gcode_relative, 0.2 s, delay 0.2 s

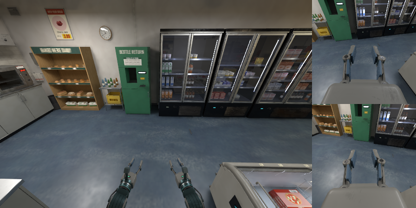R 496 -122 210, 97 24 -11, 24 -97 6, 43. L 495 123 211, 97 -24 -10, -25 -97 -6, 44. Base. Head 0 28. Camera 86 1 861, 88 0 -48, 0 -100 0

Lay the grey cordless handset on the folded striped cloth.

T1 G91 G1 X-0.5 Y-0.4 Z0.2
T2 G91 G1 X-0.5 Y-0.4 Z0.2
M100 (base) 50.2 -0.1 -0.3
